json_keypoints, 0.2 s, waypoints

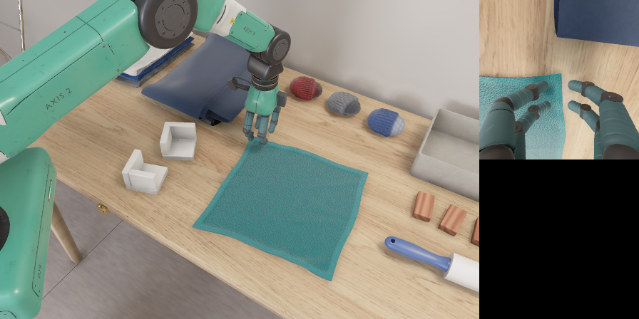R 593 332 34, 0 0 -100, 58 81 0, 29, tips 18 -24 145, 18 22 145, -18 22 145, -18 -21 145. Camera 381 -385 736, 15 67 -73, 98 -21 1
{"arm": {"points": [593.2, 332.2, 153.6, 578.6, 312.2, 33.7, 607.3, 352.0, 33.6], "thumb": [18.4, -23.6, 144.9], "index": [18.4, 21.5, 144.8], "middle": [-18.4, 21.5, 144.8], "ring": [-18.4, -21.5, 144.8]}}

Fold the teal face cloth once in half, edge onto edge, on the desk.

{"arm": {"points": [592.9, 331.3, 147.6, 582.4, 316.6, 27.7, 603.1, 345.7, 27.6], "thumb": [18.4, -15.6, 143.9], "index": [18.4, 8.5, 141.8], "middle": [-18.4, 8.5, 141.8], "ring": [-18.4, -8.5, 141.7]}}
